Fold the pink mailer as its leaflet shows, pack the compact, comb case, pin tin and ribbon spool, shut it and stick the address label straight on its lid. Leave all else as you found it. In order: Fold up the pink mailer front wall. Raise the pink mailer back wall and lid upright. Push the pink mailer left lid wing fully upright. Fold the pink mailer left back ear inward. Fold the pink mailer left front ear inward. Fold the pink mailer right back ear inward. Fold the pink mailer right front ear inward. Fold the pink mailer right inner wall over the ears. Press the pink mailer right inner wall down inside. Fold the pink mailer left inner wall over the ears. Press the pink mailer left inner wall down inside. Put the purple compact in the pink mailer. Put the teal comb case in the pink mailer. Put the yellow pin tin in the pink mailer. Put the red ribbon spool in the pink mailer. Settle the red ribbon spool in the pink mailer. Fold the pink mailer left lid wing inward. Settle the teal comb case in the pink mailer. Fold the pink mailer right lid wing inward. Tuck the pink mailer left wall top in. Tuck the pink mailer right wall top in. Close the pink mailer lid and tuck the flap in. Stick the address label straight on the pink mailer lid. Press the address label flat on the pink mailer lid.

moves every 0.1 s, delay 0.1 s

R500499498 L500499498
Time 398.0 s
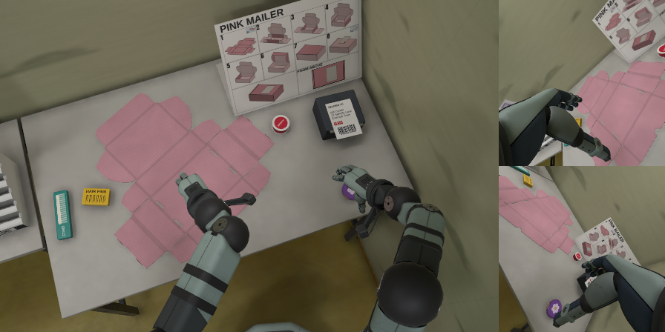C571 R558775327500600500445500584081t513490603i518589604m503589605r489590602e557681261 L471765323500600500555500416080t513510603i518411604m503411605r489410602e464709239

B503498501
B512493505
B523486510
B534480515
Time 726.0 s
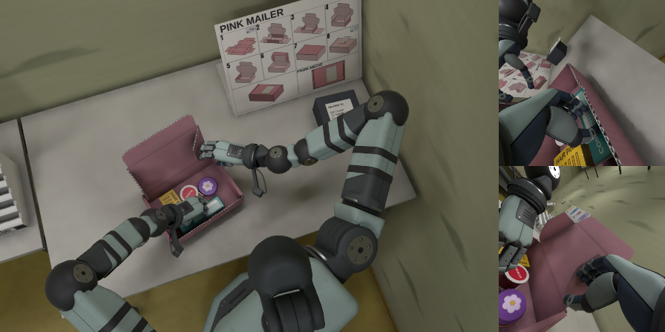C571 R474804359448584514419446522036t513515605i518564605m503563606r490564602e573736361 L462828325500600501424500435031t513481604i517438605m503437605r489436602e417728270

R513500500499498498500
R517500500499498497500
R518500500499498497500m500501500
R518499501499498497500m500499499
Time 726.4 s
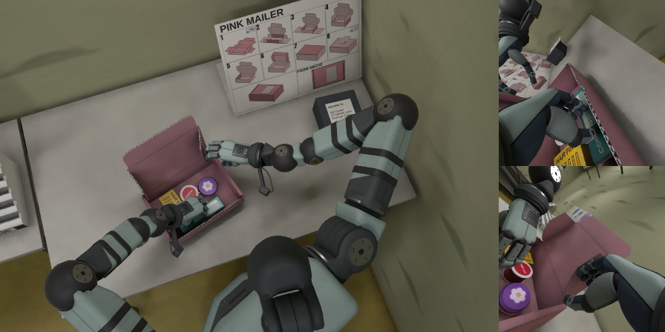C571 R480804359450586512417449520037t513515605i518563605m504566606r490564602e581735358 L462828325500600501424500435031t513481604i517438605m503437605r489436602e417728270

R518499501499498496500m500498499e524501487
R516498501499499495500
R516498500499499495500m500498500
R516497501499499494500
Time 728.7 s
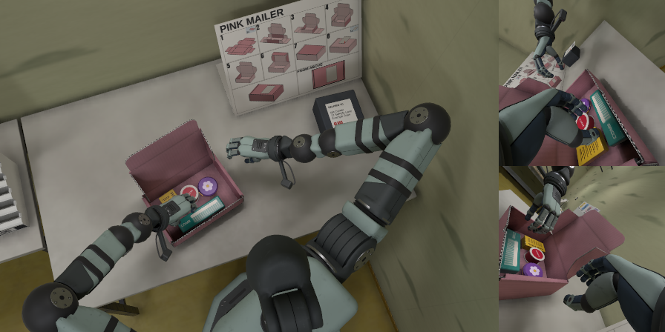C571 R493803360460591508411459519036t513515605i518564605m504563605r490564602e591728350 L454811322506600507430509429035t513485604i517437605m503436605r489436602e410718253

R500500499 L469501482509493492500
L470503482509493492500
L472504485509493493500
L475505490509492493500
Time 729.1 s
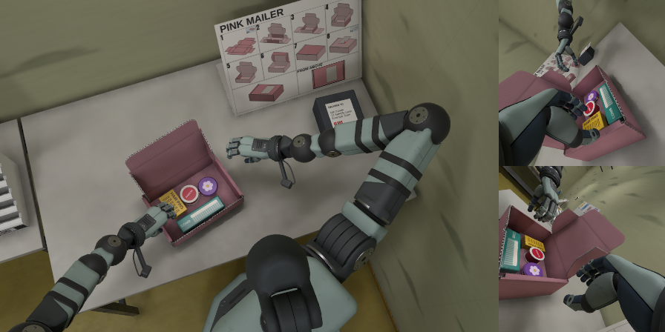C571 R493803360460591508411459519036t513515605i518564605m504563605r490564602e591728350 L441811316516596521440527424035t513485604i517437605m503436605r489436602e401726237

L480508498510492492500
L484510503510492493500e490532485
L491507503507495496500
L497502501
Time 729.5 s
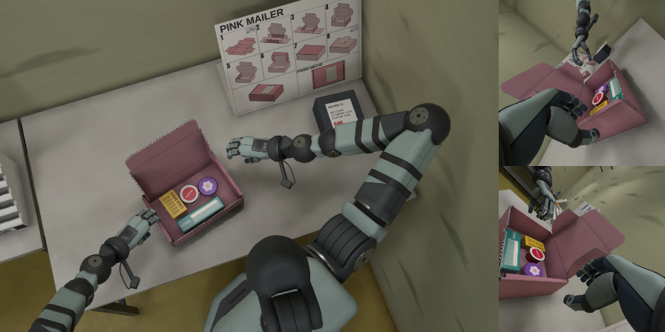C571 R493803360460591508411459519036t513515605i518564605m504563605r490564602e591728350 L433815316522591536452542423036t513485604i517437605m503436605r489436602e397737229

hold
hold
hold
hold
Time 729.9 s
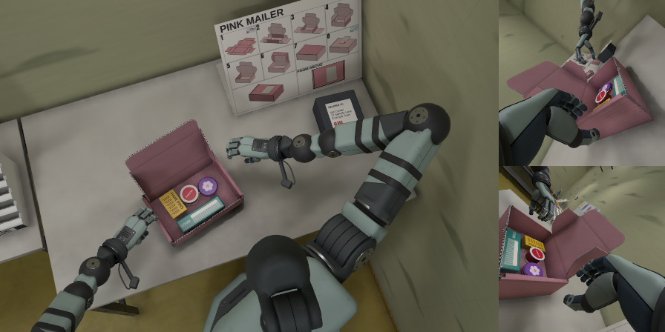C571 R493803360460591508411459519036t513515605i518564605m504563605r490564602e591728350 L433815316523590537453544423036t513485604i517437605m503436605r489436602e397737229

L501500498
hold
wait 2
L500500500
R500499500 L500500501 B499500500
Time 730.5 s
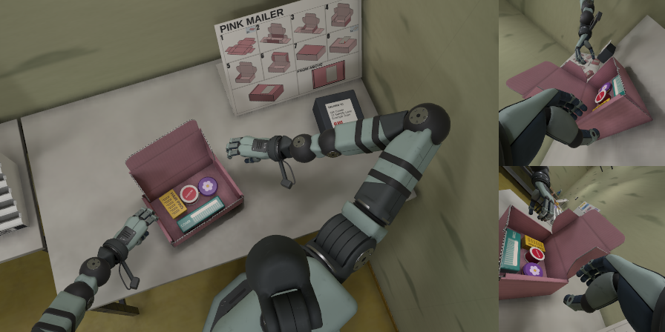C571 R493803360460591508411459519036t513515605i518564605m504563605r490564602e591728350 L433815316523590537453544423036t513485604i517437605m503436605r489436602e397737229

R500499502 L499499502 B497501500
R499499504 L499499503 B495502500
R499499504 L499499504 B494503500
R498499505 L498500505 B493503500
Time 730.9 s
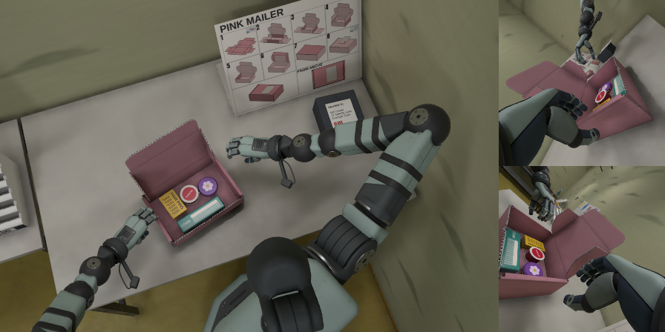C571 R493803360460591508411459519036t513515605i518564605m504563605r490564602e591728348 L433815316523590537453544423036t513485604i517437605m503436605r489436602e397737229

R497499507 L497500507 B492503500
R497499509 L496499509 B490503500
R497500510 L497499510 B489504500
R497500510 L497499510 B488505501
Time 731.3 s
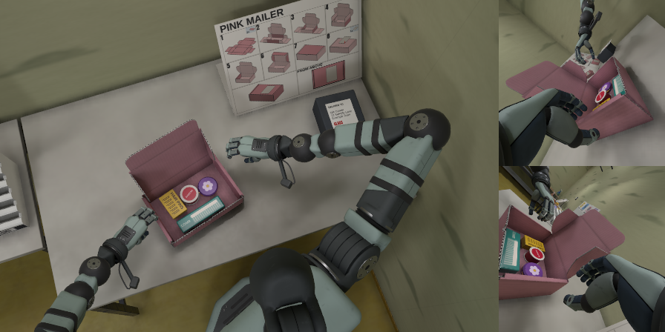C571 R493803360460591508411460519036t513515605i518564605m504563605r490564602e591728346 L433815316523590537453543423036t513485604i517437605m503436605r489436602e399737228

R496499511 L496499511 B488505501
R495498512 L495499512 B487505500
R495499513 L494500513 B486506500
R496499513 L495500514 B485506500
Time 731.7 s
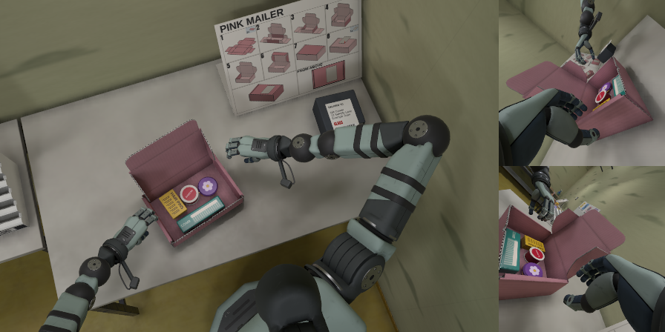C571 R492803360460591508410460519036t513515605i518564605m504563605r490564602e590728342 L433815316523590537453543423036t513485604i517437605m503436605r489436602e402738227

R496499513 L495499513 B485506500
R495499514 L495499514 B484506500
R495499515 L495499514 B484506501
R494499515 L495500514 B484506501
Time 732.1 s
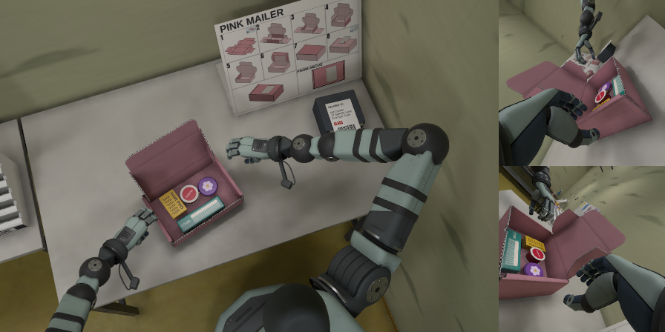C571 R493803360460591508410460519036t513515605i518564605m504563605r490564602e588728337 L433815316523590537453543423036t513485604i517437605m503436605r489436602e406740225

R494499514 L494499514 B484506500
R495499514 L494499514 B485506500
R496499513 L495499513 B485506500
R495499513 L495500513 B486506500
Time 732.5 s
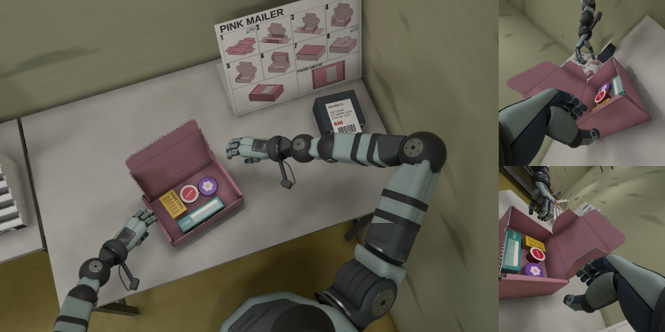C571 R492803360460591508410459518036t513515605i518564605m504563605r490564602e586727332 L433815316523590537453543423036t513485604i517437605m503436605r489436602e409741223

R495499512 L495500513 B486505500
R495499511 L496499512 B487505500
R496500511 L496499511 B488505500
R497498510 L497499509 B489504500
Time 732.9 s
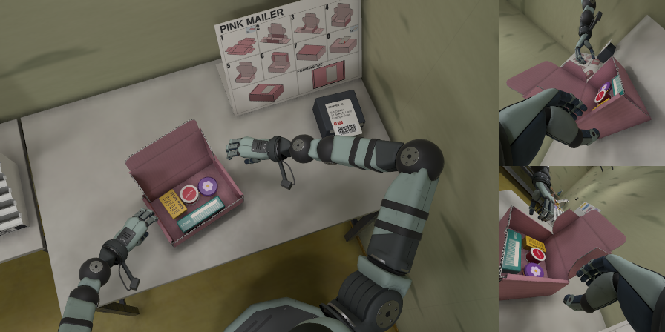C571 R493803359460591508410460518036t513515605i518564605m504563605r490564602e584728328 L433815316523590537453543423036t513485604i517437605m503436605r489436602e413743222

R497499508 L497500508 B490504501
R497499507 L497499507 B491504501
R498499506 L497499506 B493503500
R498499505 L498500505 B494502500
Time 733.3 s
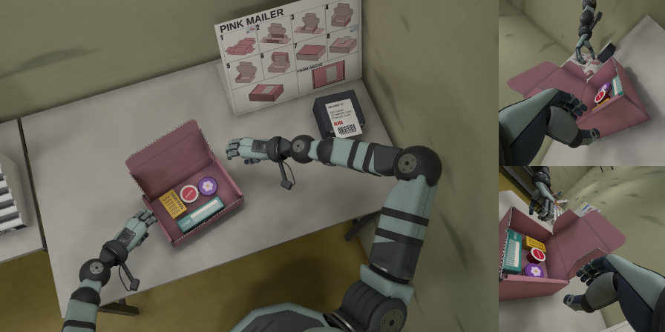C571 R492803359460591508410459518036t513515605i518564605m504563605r490564602e583728325 L433815315523590537453544423036t513485604i517437605m503436605r489436602e415745221

R499499504 L499500504 B495502500
R499500502 L499499502 B496501500
hold
R500499499 L500499499
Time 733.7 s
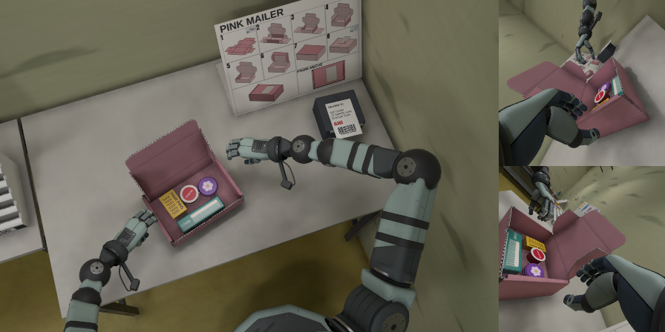C571 R493803359460591508410459518036t513515605i518564605m504563605r490564602e583728324 L433815315523590537453544423036t513485604i517437605m503436605r489436602e417746220

hold
hold
hold
hold
R496483500499504497500t500498500i500502500m499502500r500502500
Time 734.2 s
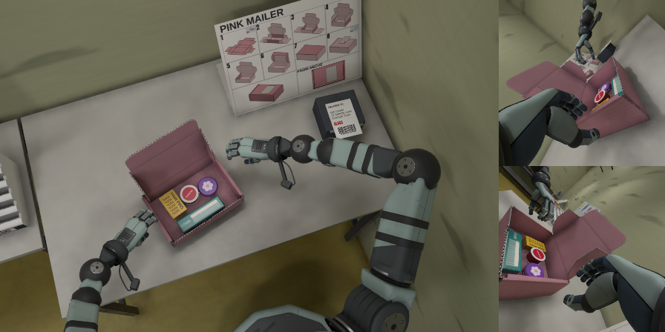C571 R492803359460591508410459518036t513515605i518564605m504563605r490564602e583728324 L433815315523590537453544423036t513485604i517437605m503436605r489436602e417746220

R491468501498508494500 L500500499
R490461500498509493500m500502500
R491462500498509493500 L499500499
R490462501498510493500 L500500499
